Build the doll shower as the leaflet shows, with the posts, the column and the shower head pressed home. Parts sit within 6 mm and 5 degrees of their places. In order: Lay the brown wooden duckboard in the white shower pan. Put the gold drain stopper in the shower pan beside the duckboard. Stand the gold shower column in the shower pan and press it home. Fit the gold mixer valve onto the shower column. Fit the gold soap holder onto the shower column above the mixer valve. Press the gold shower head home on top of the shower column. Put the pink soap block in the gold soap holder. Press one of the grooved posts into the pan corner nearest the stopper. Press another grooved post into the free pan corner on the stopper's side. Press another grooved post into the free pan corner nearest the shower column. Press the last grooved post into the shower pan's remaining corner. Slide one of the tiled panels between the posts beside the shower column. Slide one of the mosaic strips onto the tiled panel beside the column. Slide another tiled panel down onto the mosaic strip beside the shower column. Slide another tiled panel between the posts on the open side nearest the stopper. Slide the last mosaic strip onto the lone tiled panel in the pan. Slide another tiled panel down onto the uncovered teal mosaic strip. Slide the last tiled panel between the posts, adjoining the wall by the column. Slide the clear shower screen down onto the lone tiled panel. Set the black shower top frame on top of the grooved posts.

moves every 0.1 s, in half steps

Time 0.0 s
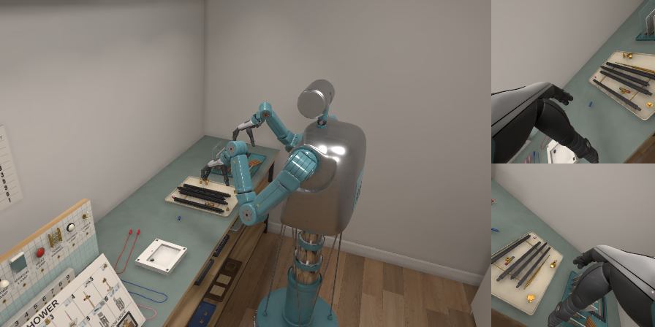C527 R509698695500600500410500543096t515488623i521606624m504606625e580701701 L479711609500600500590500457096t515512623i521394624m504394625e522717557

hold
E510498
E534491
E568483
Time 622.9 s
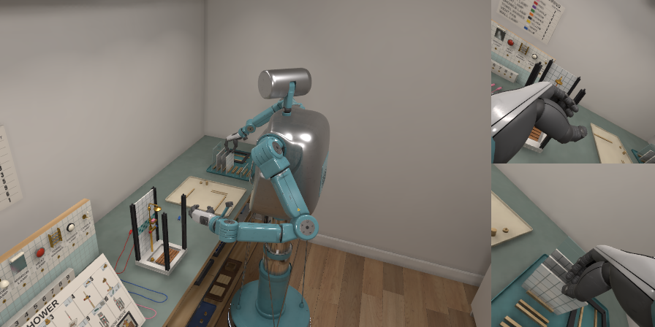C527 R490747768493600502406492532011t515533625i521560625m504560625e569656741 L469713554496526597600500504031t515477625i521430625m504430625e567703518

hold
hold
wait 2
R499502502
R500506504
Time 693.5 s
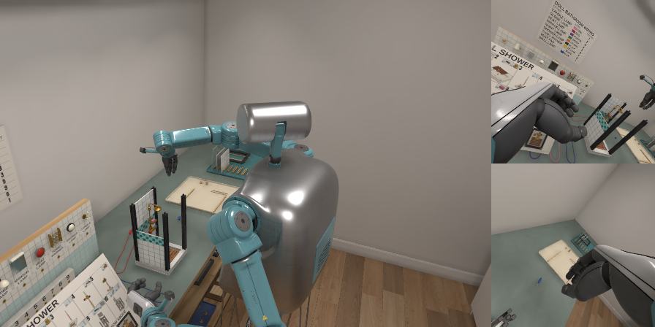C527 R429694598499600502516498599011t515534625i521560625m504560625e497643589 L442713453511526596599500488031t515477625i521430625m504430625e532703402

B518432514
B518432514
B518431514
B518431514
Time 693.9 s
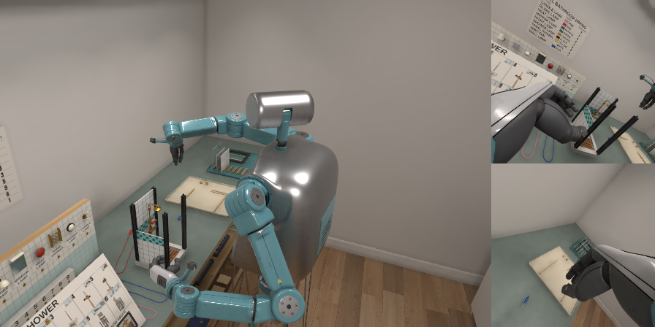C527 R431694621499600502513498599011t515534625i521560625m504560625e500643618 L450713476507526596600500492031t515477625i521430625m504430625e544703433

B518432514
B517434514
B517436513
B516438513
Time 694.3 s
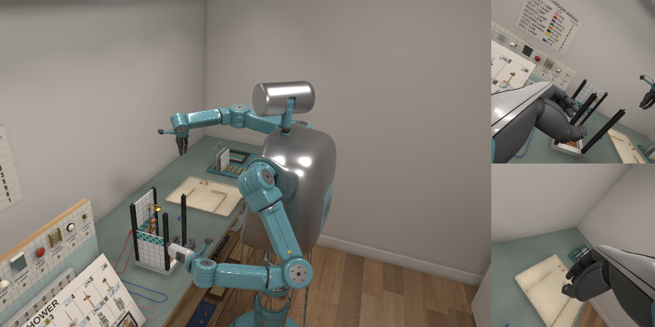C527 R433695647498600502508498600011t515534625i521560625m504560625e501643647 L458713503503526597600500497031t515477625i521430625m504430625e553703463

B516440513
B515443512
B514446511
B513450510
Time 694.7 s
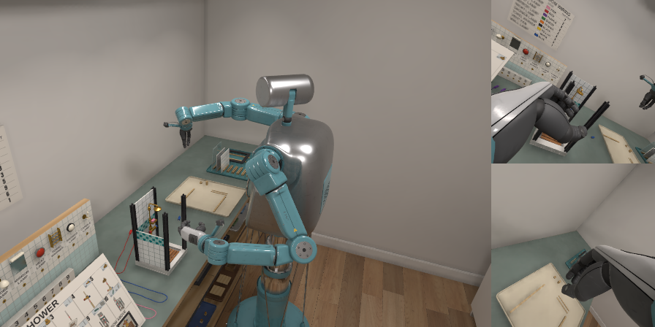C527 R434695672498600502504498600011t515534625i521560625m504560625e502643671 L465713529499526597600500501031t515477625i521430625m504430625e561703490

B511455509
B510460508
B509464508
B508469507
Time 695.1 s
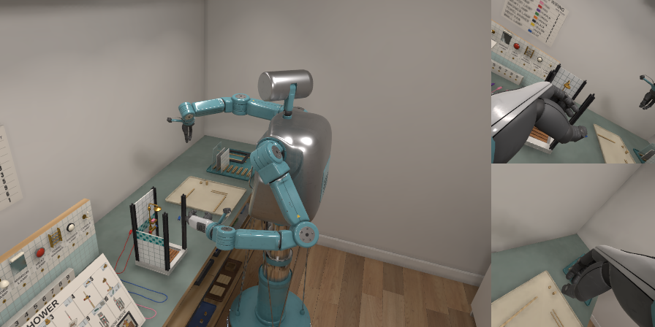C527 R434694688498600502501498600011t515534625i521560625m504560625e502643689 L468713546497526597600500504031t515477625i521430625m504430625e566703509

B507474505
B505480504
B504485503
B502491502
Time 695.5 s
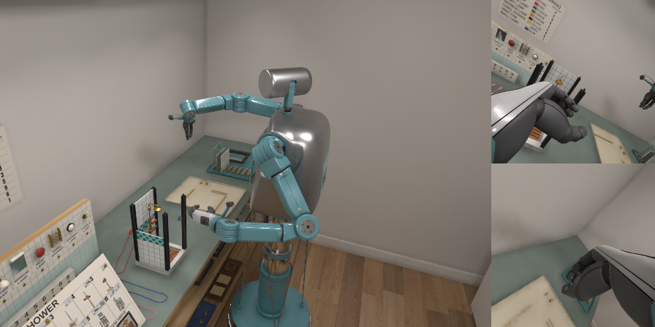C527 R433695696498600502500498600011t515534625i521560625m504560625e501643698 L470713555495526596600500505031t515477625i521430625m504430625e568703519

hold
hold
hold
hold
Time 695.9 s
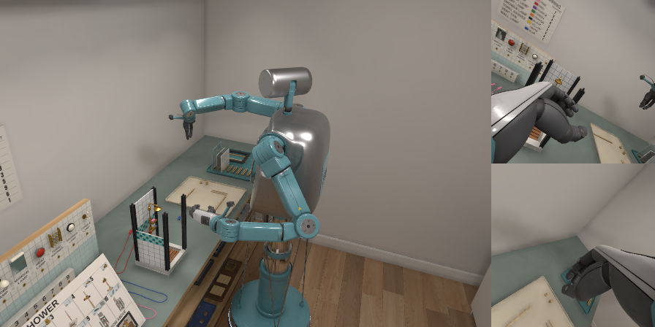C527 R433694696498600502500498600011t515534625i521560625m504560625e501643699 L470713555495526597600500505031t515477625i521430625m504430625e568703520

hold
R505504507500496500500
R510506515500490500500
R520512529500484500500
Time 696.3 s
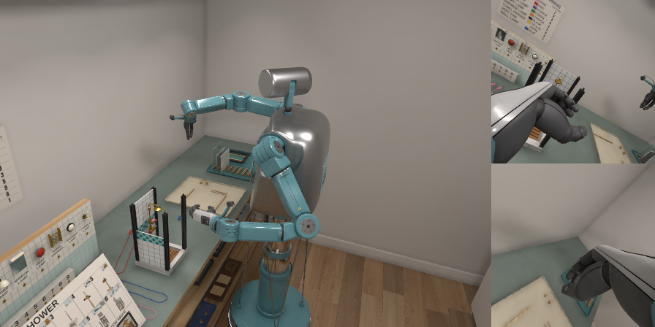C527 R434695698498600502496498600011t515534625i521560625m504560625e503643701 L470713555495526597600500505031t515477625i521430625m504430625e568703520

R530518541502478501500
R538524551502472501500
R543526555500466500500
R545528559500464500500
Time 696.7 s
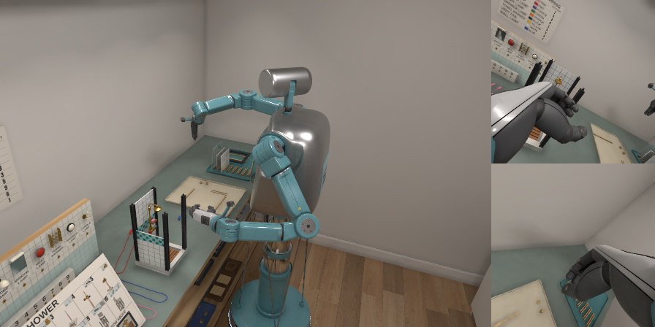C527 R441699706497600503480497598011t515534625i521560625m504560625e513645717 L470713555495526597600500505031t515477625i521430625m504430625e568703520

R546530562502464501500e574502573
R548530563502464501500
R548528563502464501500
R548530563500464500500
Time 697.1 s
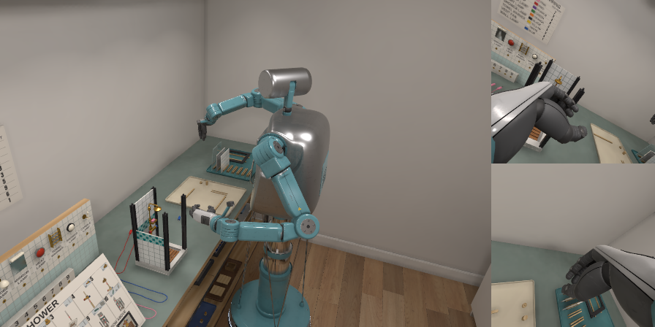C527 R452706721496600503451495587011t515534625i521560625m504560625e530646732 L470713555495526596600500505031t515477625i521430625m504430625e568703520

R546532562500464500500
R546530562502466501500e587504536
R546528562502466501500
R544526561502464501500
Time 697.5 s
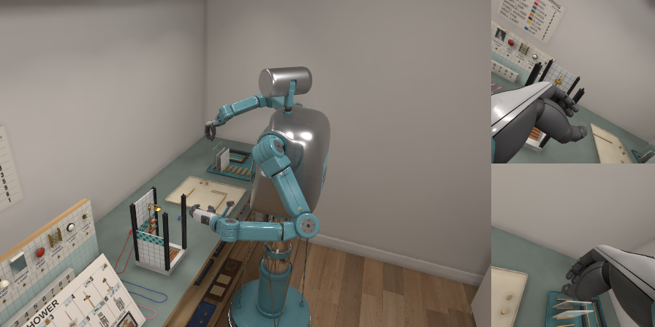C527 R461712734495600503430494571011t515534625i521560625m504560625e549648740 L470713555495526596600500505031t515477625i521430625m504430625e568702520

R546530562502464501500
R546530562502464501500
R544530561500464500500
R543532560500466500500
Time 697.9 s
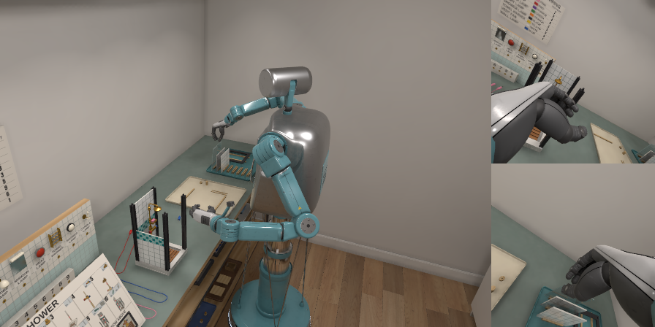C527 R471719747494600503414493550011t515534625i521560625m504560625e564649743 L470713555495526596600500505031t515477625i521430625m504430625e568702520

R539534558502470501500
R533534552502478501500
R525536546502484501500
R516540541
